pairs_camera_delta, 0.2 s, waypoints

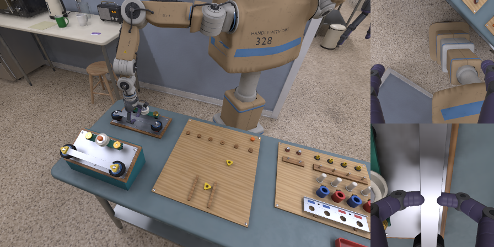R -253 -16 1028, -1 70 71, -35 67 -66, 13, tips 0 -17 128, 0 13 128. L 646 -324 761, 0 70 71, -93 26 -26, 126, tips 0 75 146, 0 -74 147. Base. Camera 1653, 0 -70 -71

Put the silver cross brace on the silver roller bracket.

R: position x=+0 y=-1 z=-1 rotation rx=+0.0 ry=+0.0 rz=-0.6 grip=-3 thumb thumb_x=+0 thumb_y=+0 thumb_z=+1 index index_x=+0 index_y=+1 index_z=+1 | L: position x=+1 y=+0 z=+0 rotation rx=-0.1 ry=+0.0 rz=+0.0 | base forward=+0 left=+0 turn_left=+0.1
